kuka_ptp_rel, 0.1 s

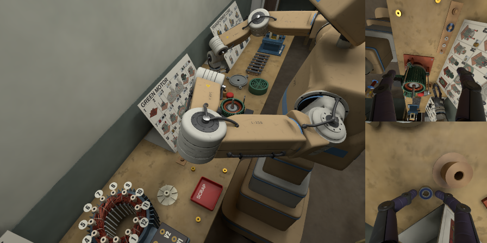R joints 89 5 -127 52 -57 20 9, 489 -200 16, 0 0 -100, -71 71 0, 37, tips 0 -27 146, 0 27 146. L joints 112 43 -104 124 -62 12 4, 346 174 202, 6 -33 -94, 98 18 0, 126, tips 0 75 146, 0 -74 147. Torso joints 542. Base. Camera 124 692 862, 38 -54 -76, -87 -48 -9

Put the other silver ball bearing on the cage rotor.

R: GRIP(28.9)
